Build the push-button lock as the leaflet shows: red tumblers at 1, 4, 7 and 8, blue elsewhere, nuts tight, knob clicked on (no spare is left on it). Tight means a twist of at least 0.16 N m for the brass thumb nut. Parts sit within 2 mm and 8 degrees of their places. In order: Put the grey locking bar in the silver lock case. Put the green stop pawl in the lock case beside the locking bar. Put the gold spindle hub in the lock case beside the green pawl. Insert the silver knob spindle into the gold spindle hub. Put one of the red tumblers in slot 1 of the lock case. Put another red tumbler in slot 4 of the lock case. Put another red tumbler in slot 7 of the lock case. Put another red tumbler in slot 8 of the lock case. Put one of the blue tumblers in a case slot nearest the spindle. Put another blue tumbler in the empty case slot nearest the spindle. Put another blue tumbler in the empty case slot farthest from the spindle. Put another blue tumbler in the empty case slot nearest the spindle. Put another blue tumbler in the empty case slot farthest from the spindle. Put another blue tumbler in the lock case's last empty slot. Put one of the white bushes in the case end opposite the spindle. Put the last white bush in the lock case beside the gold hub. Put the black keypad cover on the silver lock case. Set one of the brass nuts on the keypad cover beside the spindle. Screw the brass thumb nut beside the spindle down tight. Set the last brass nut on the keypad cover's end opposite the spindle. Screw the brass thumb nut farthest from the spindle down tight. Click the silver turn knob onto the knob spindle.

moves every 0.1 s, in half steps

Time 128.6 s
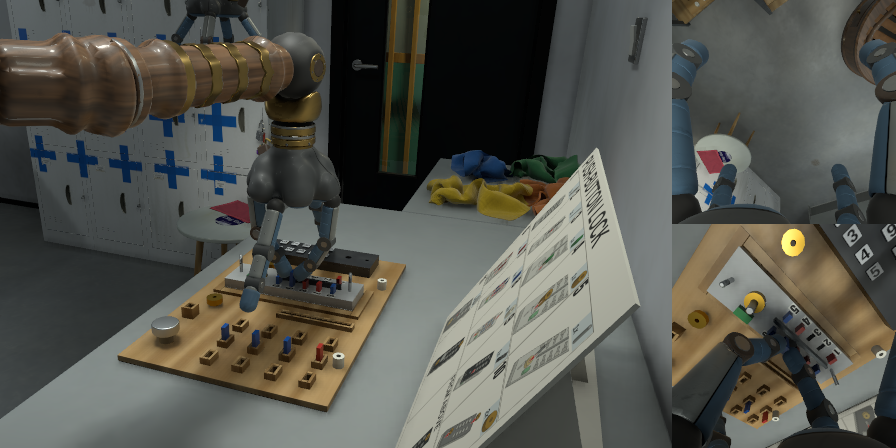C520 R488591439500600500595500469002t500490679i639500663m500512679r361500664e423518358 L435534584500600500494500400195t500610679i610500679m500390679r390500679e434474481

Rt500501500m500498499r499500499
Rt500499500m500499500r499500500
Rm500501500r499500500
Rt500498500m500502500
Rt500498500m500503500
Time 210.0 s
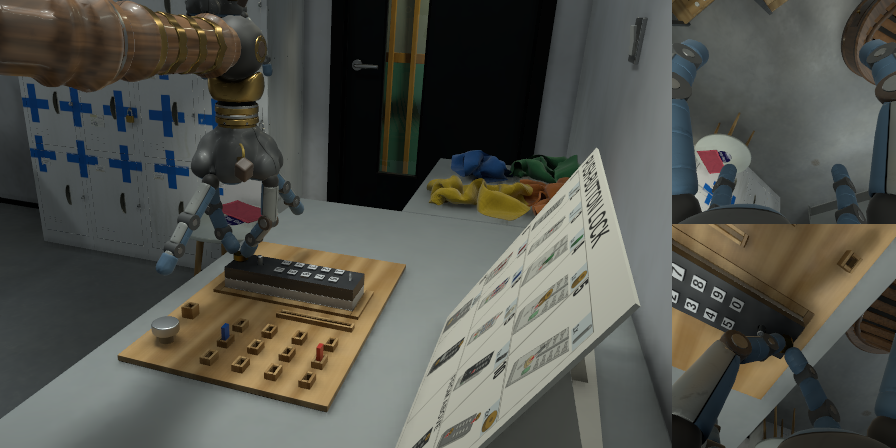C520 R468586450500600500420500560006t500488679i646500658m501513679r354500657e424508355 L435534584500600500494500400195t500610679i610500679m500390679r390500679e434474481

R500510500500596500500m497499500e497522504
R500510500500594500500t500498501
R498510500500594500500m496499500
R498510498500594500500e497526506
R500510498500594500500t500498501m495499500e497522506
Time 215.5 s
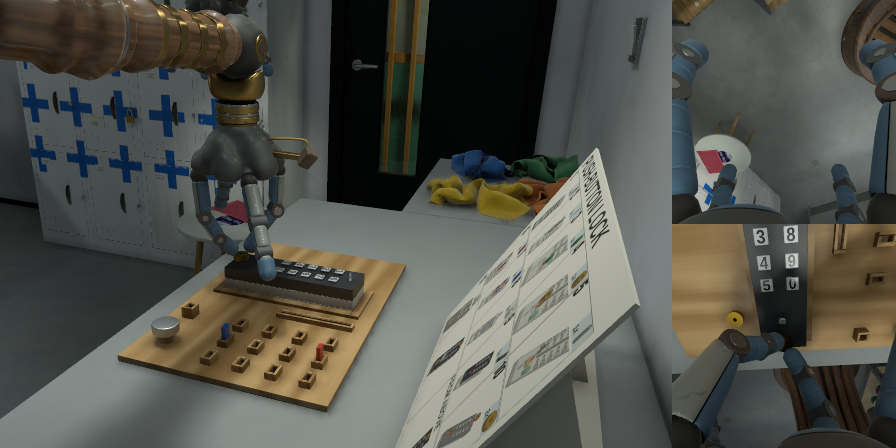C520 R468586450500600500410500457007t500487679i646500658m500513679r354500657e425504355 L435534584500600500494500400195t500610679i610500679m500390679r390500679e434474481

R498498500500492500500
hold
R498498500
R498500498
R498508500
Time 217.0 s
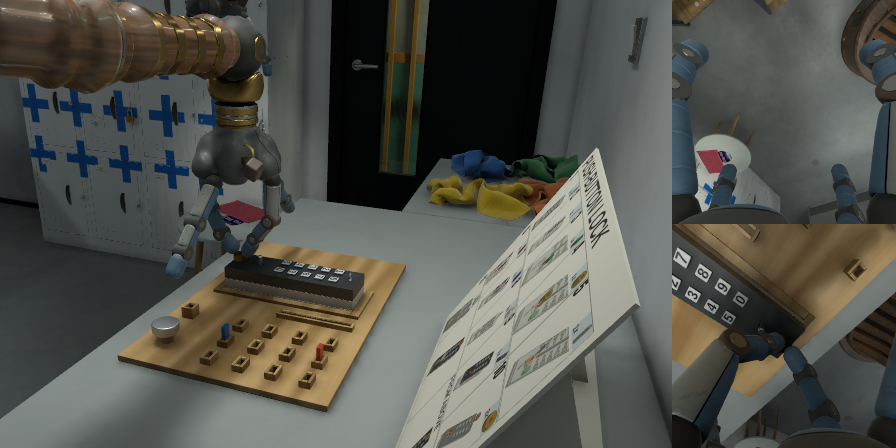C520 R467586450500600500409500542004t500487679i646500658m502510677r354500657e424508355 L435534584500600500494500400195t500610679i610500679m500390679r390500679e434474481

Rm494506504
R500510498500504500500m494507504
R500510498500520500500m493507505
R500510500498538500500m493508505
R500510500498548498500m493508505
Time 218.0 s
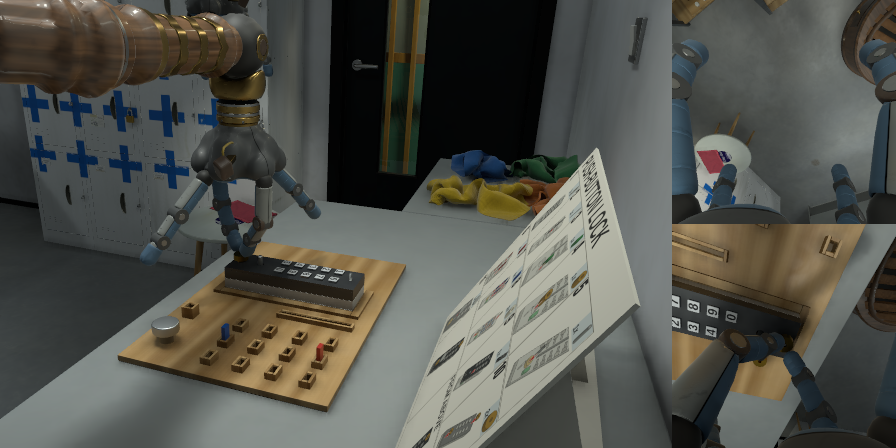C520 R468586450499600500430499572012t500487679i646500658m494519682r354500657e424509355 L436534584500600500494500400195t500610679i610500679m500390679r390500679e434474481

Rm502498498
Rm505494497
Rm506494497
hold
hold
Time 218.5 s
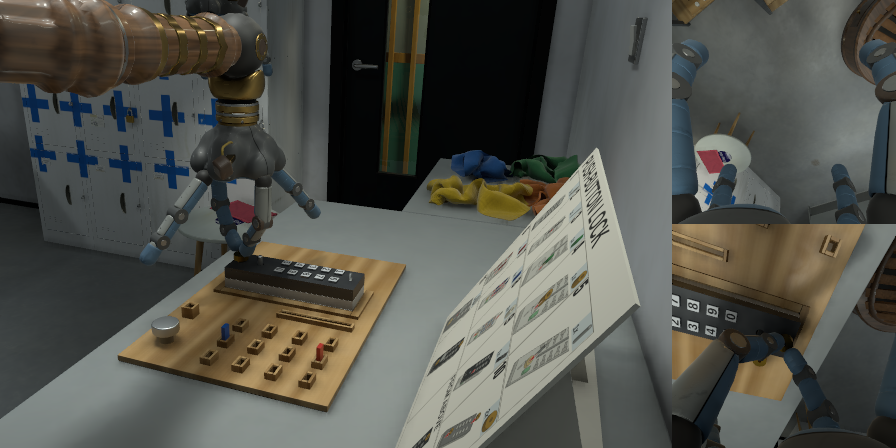C520 R468586450500600500430500572007t500487679i646500658m500513679r354500657e424509355 L435534584500600500494500400195t500610679i610500679m500390679r390500679e434474481

hold
hold
R496498499500478500500
R496498499500452498500
R498498500500432498500e504488503
R498500500500420500500
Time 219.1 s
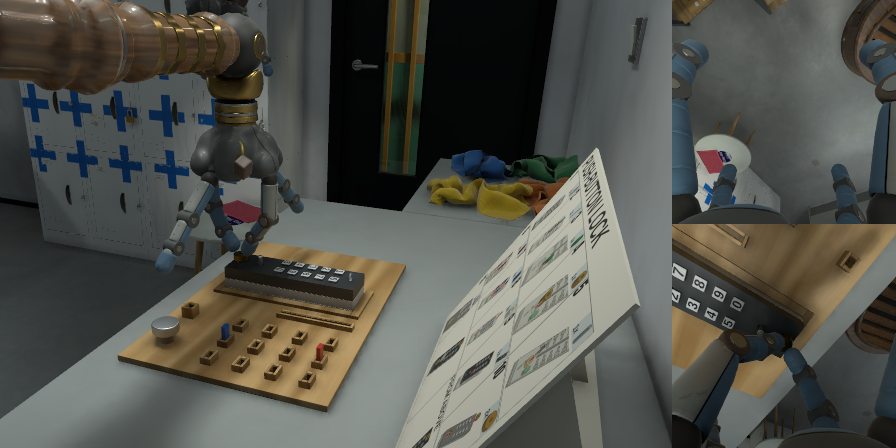C520 R468586450500600500411500546007t500487679i646500658m500513679r354500657e424507355 L435534584500600500494500400195t500610679i610500679m500390679r390500679e434474481

R498500500500416500500
R498498500500416500500e503488505
R498496498500428500500
R498498498500444500500
R496508499500468500500
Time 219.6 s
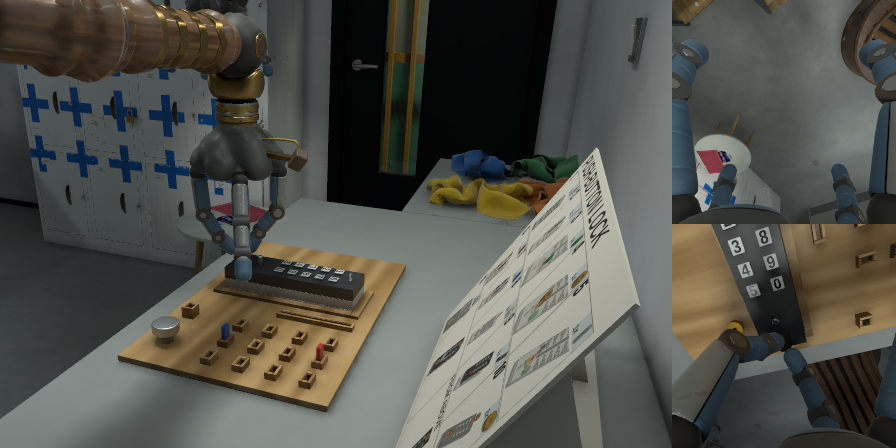C520 R468586449500600500403500477007t500487679i646500658m500513679r354500657e425505355 L435534584500600500494500400195t500610679i610500679m500390679r390500679e434474481

R498514500500494500500
R498510500500526500500e500508502
R498508500500556500500e500508502
R498508498500578500500
R498508498500590500500
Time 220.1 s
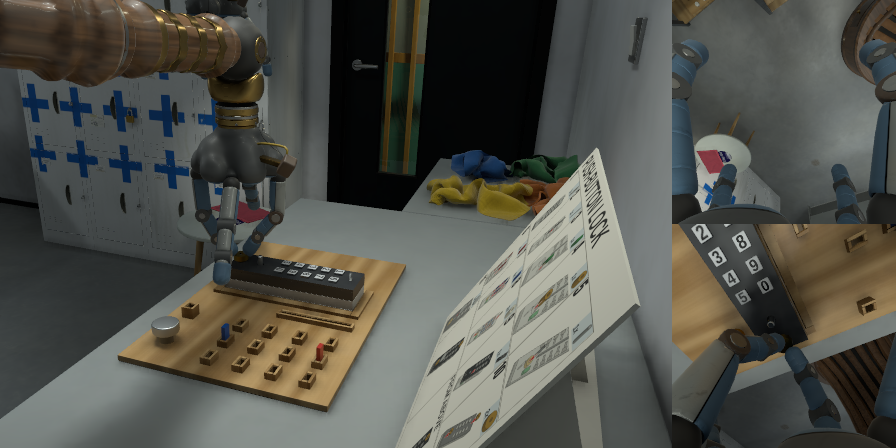C520 R468587450500600500400500508006t500488678i646500658m503513679r354500657e424506355 L435534584500600500494500400195t500610679i610500679m500390679r390500679e434474481

R498508498500586500500m496500500e496520499
R498508498500572500500t500499501m495500500
R498508500500544500500t500499502m494500500
Rt500498502
Rm493499500
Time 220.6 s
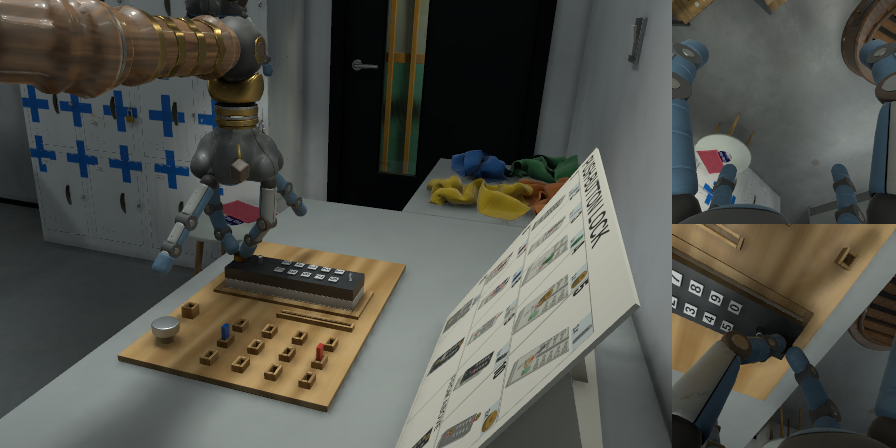C520 R468587450500600500417500556005t500489678i646500658m503513679r354500657e424509355 L435534584500600500494500400195t500610679i610500679m500390679r390500679e434474481

R498508500t500497502m493499500
R498508500500504500500t500496502m492499500
R498508500500520500500m492499500
R498508498500538500500t500496502m492499500
R498508498500548500500t500496502e499512504
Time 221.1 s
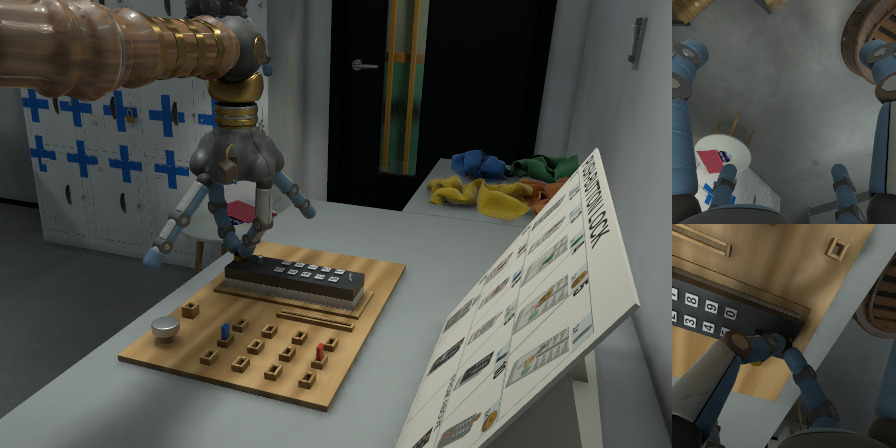C520 R467587450500600500429500570004t500489679i646500658m500512679r354500657e424510355 L435534584500600500494500400195t500610679i610500679m500390679r390500679e434474481

R498508498500548500500m493500500e499510504
R498500498500532500500t500495502m494500500
R498494498
R498492498
Rt500501499
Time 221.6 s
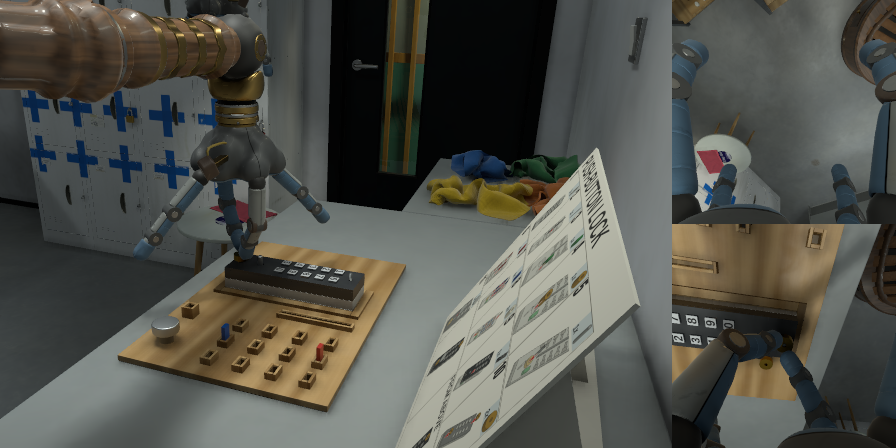C520 R468586449500600500443500582010t500484680i646500658m494513679r354500657e424510355 L436534584500600500494500400195t500610679i610500679m500390679r390500679e434474481

Rt500503499
Rt500503499m505500500
Rm506500500
hold
R498498502
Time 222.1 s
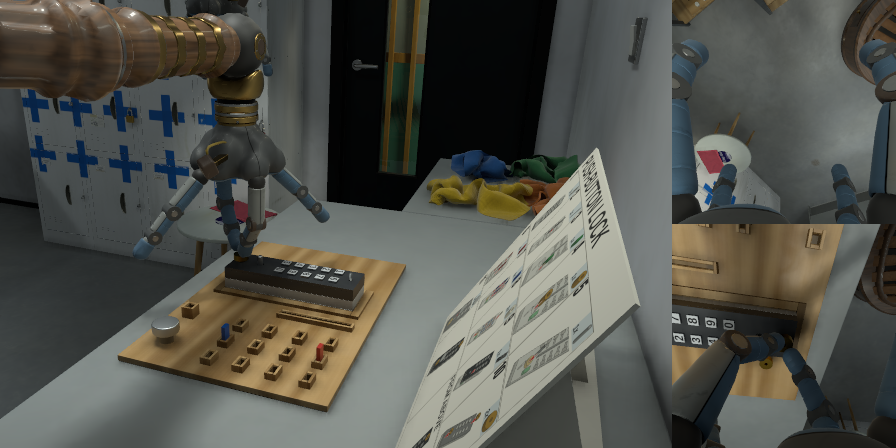C520 R468586449500600500443500582006t500487679i646500658m499513679r354500657e423510355 L435534584500600500494500400195t500610679i610500679m500390679r390500679e434474481

Rm501500500
hold
hold
Rt500495500m500505500
Rt500490500m500510500
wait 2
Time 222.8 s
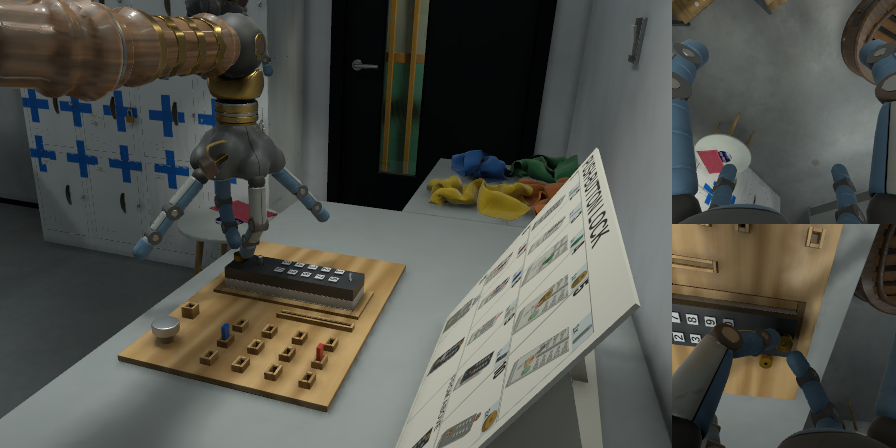C520 R468586450500600500443500582022t500479679i646500658m500520679r354500657e424510355 L435534584500600500494500400195t500610679i610500679m500390679r390500679e434474481

hold
hold
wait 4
R498502500500500498500
R496510499503500496500
R496514499503500494500
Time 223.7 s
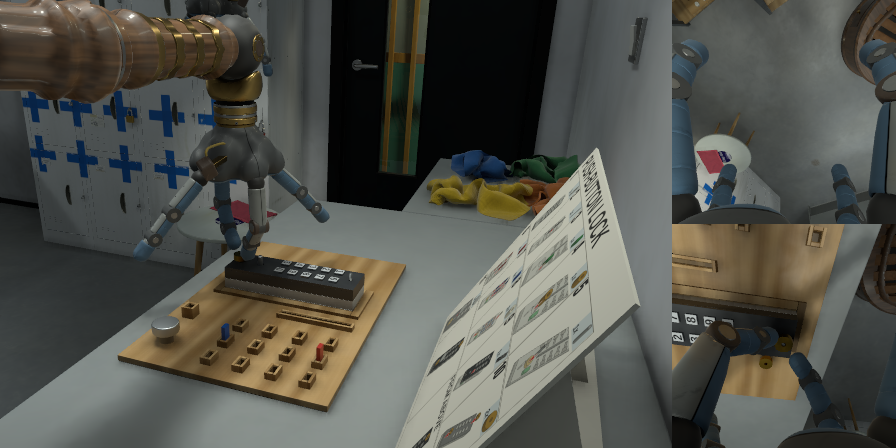C520 R467587450501600501443500582026t500477679i646500658m500522679r354500657e423511354 L435534584500600500494500400195t500610679i610500679m500390679r390500679e434474481

R498514498
R498510500
R498504500
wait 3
R498502500
Rt500499500
hold
hold
Rt500504500m500495500
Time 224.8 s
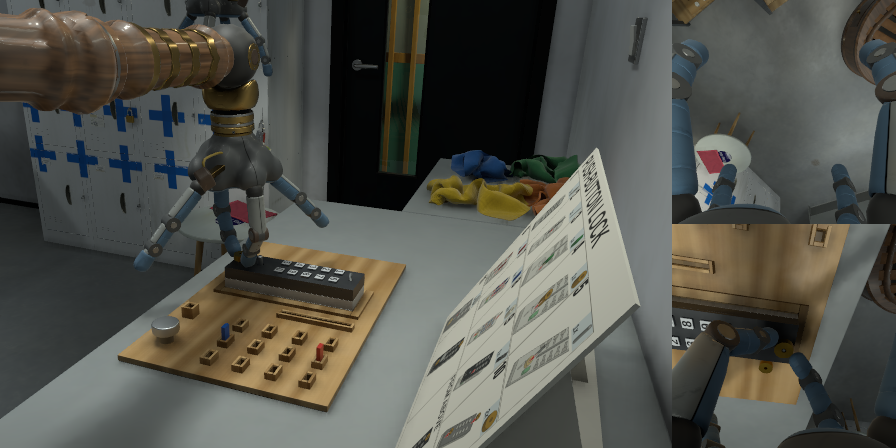C520 R468589450503600501443500582026t500477678i646500658m500523679r354500657e423512354 L435534584500600500494500400195t500610679i610500679m500390679r390500679e434474481

hold
Rt500504500m500499499
Rt500500501m499497498
Rt500506496i497500502m499487493r503500503
R498502502t500513492i493500506m499476487r507500506
Rt500518489i492500506m499470482
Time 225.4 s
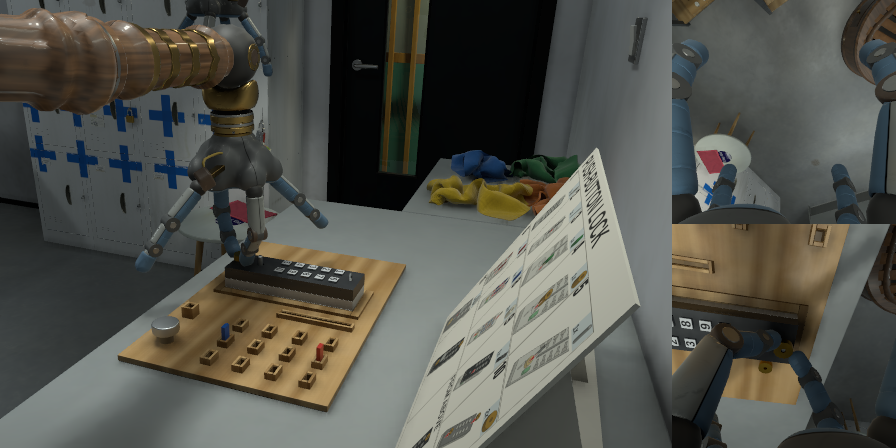C520 R467589450503600501443500582018t500482678i643500660m502520679r357500660e423513354 L435534584500600500494500400195t500610679i610500679m500390679r390500679e434474481

Rt500517490i492500506r508500506
Ri492500506m496473483r508500506
Ri492500505r508500506
Ri492500505m495473483r508500505
R498500500500508498500i492500505r508500505
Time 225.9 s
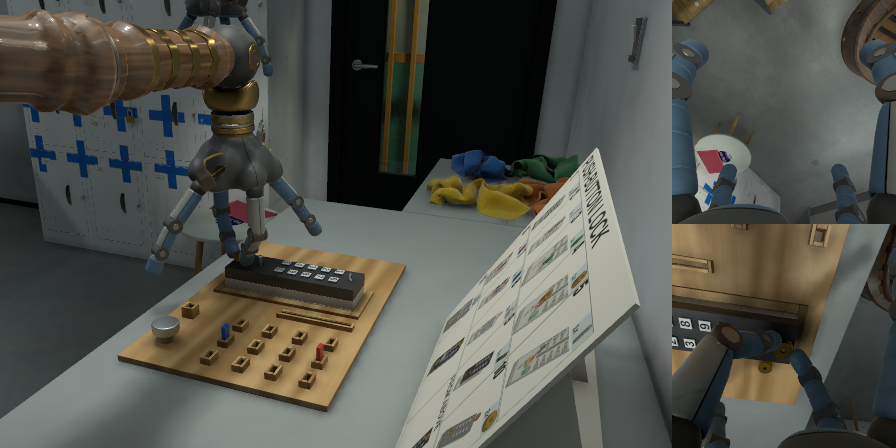C520 R467589450502600502443500582017t500482678i630500669m503518679r369500669e423513354 L435534584500600500494500400195t500610679i610500679m500390679r390500679e434474481

R498500500500518498500i492500505r508500505
R498500500500524500500i491500505m494473483r508500505
R498500500500526500500i492500504r507500504e501504504
R498500500500528500500i494500503m491473483r504500502
R498500500500528498500
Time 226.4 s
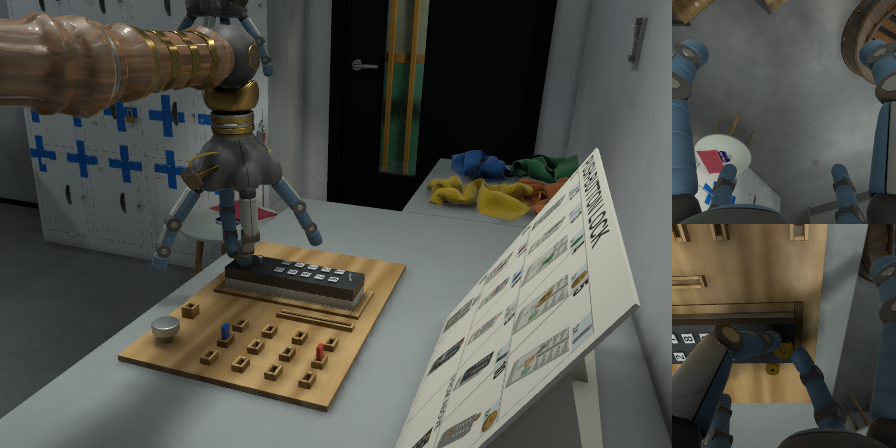C520 R467589450503600502461500592017t500482678i618500676m507518678r380500675e422514354 L435534584500600500494500400195t500610679i610500679m500390679r390500679e434474481

R498500500500522498500t501516490i497500501m489473483r502500501
Rt501516490m486473483r502500501
hold
Rt501516491m485473483
Rt501516491m484473483r501500500
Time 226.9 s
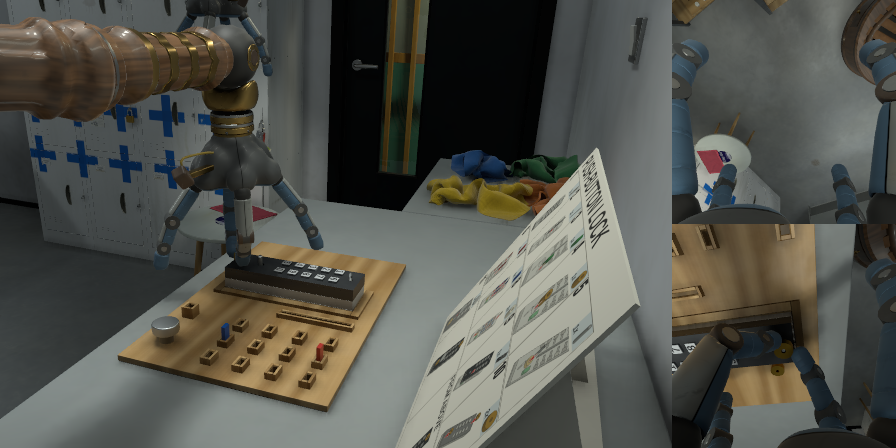C520 R467589450503600502469499595016t500482677i615500677m508518678r382500676e422515354 L435534584500600500494500400195t500610679i610500679m500390679r390500679e434474481

R498500500498510500500t502516491
R498500500498522500500t502516490r501500500
R498500502500532498500t502516490m483473482r502500501
R500500500500536498500t502516490m482473482e501504506
R500500500498536498500t502516490m480474482
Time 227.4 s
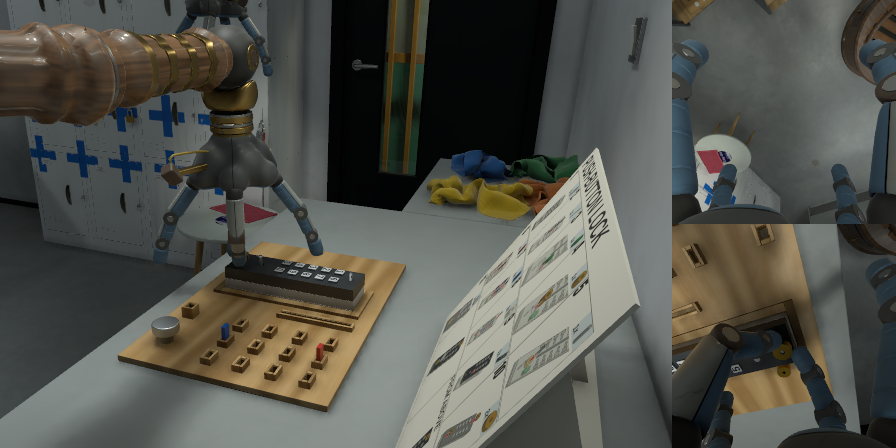C520 R467589450502600501489499599015t500483677i615500677m508517678r384500677e422516354 L435534584500600500494500400195t500610679i610500679m500390679r390500679e434474481

R504500501498534498500t503516491
R508498501500526498500t503514491m481477484
R508498499500514498500t503514492
Rt503514492m480478485
Rt503513492
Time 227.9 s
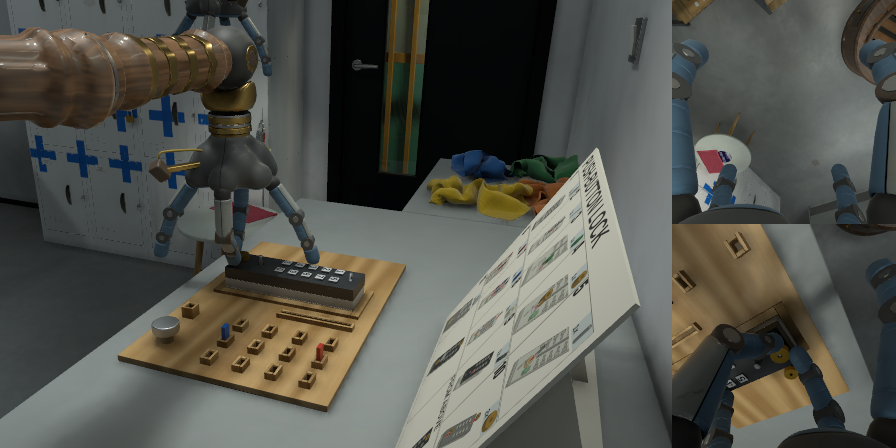C520 R466590450502600500507500600010t500485676i615500677m507514677r385500677e422517355 L435534584500600500494500400195t500610679i610500679m500390679r390500679e434474481

Rt503514492m479478485
Rt502507496m490488493
Rt500500499m501500500
Rt500499500m500501500
Rt500499500m499502500
Rt500498500m497503500
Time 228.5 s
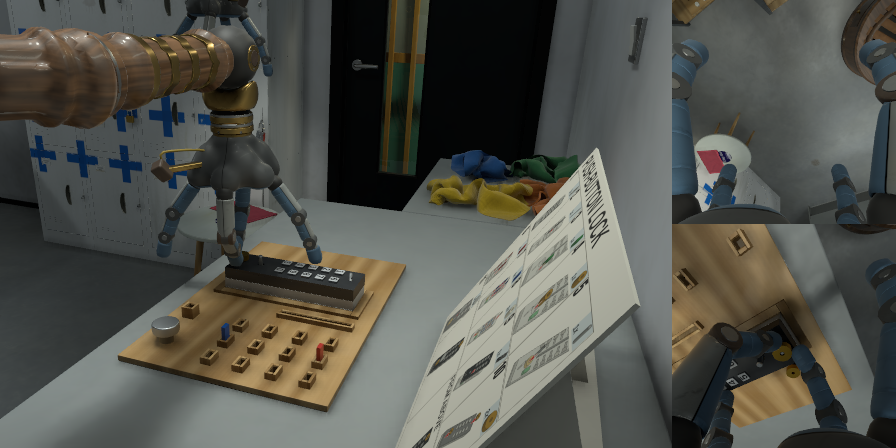C520 R467590450502600500507500600014t500483676i615500677m511516676r385500677e422517355 L435534584500600500494500400195t500610679i610500679m500390679r390500679e434474481

R504498501
Rm496502500
R500498500500500498500m498501500
Rm498501500
Rt500501499m499500500
R498496500
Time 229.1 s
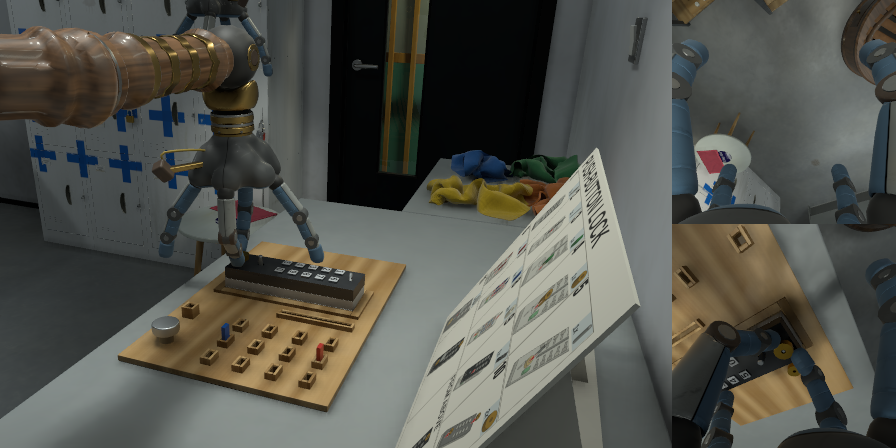C520 R467589450503600500508500600018t500480677i615500677m507518677r385500677e422517355 L435534584500600500494500400195t500610679i610500679m500390679r390500679e434474481

R498492500
R498486500t500502499
R498480500
R498480500t500501500i504500498m500501500r496500498
Rt500498502i515500492m497503501r483500491
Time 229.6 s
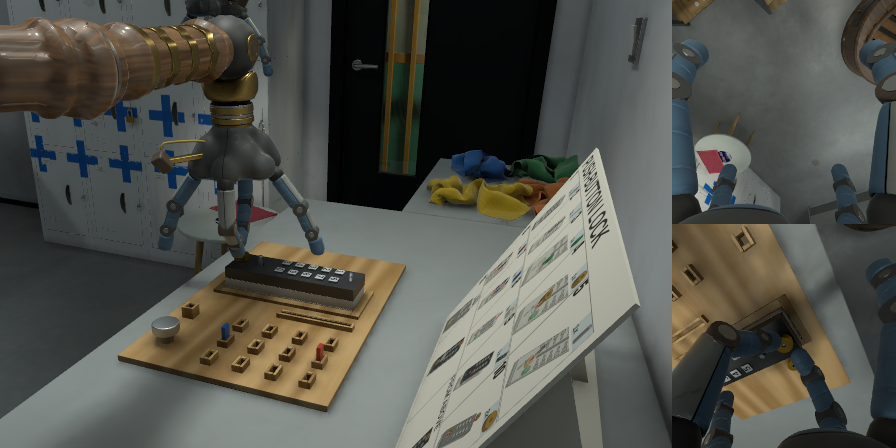C520 R468586450503600500508500600017t500482676i616500677m507518677r384500677e422515355 L435534584500600500494500400195t500610679i610500679m500390679r390500679e434474481

Rt500496503i517500491m495504502r477500486
Ri520500487m495503502r480500487
Rt500497501i517500488r487500490
R498498500500488500500i511500492m498501501r491500493
R498498500500468500500i507500495e504492503
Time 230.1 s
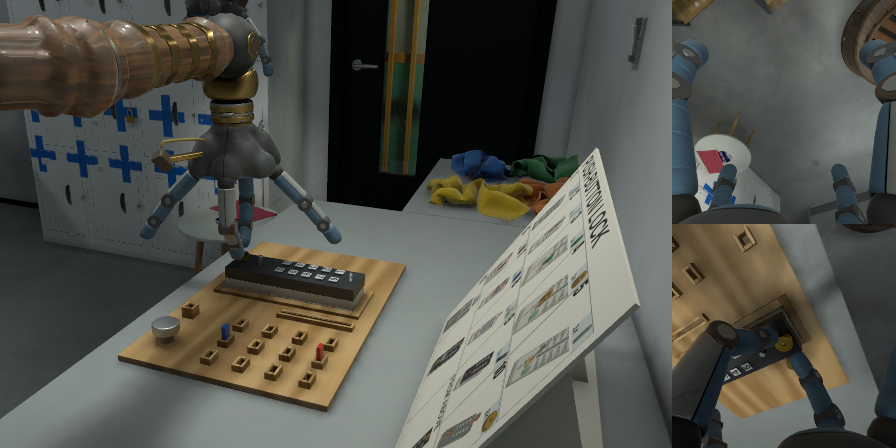C520 R468586450503600500504500600025t500477678i642500660m501522679r358500661e422515355 L435534584500600500494500400195t500610679i610500679m500390679r390500679e434474481

R498498500500448500500i503500497r497500497
R498498500500434500500r499500499e502486498
R498498500500432500500
R498498498500442498500
R498504498500460498500i503500497
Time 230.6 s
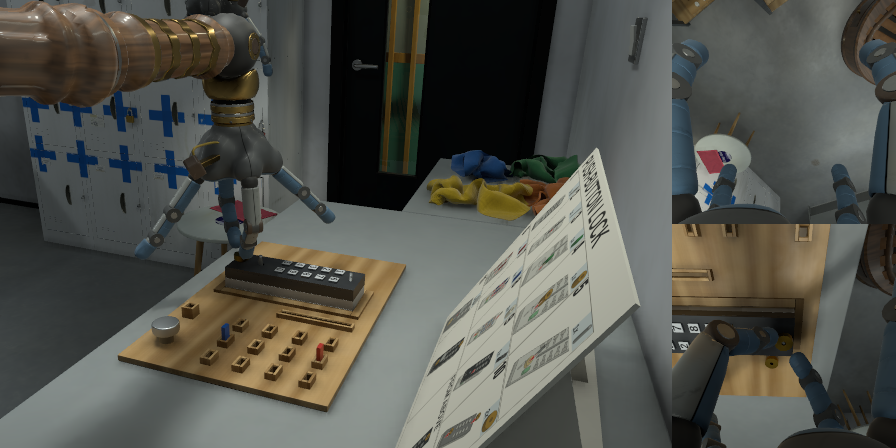C520 R468586450503600502450500587026t500477678i640500662m500523679r354500658e423512354 L435534584500600500494500400195t500610679i610500679m500390679r390500679e434474481

R498510500500482500500i503500498
R498514500i506500495e501504504
R498514500i505500496
R498508500i504500497
hold
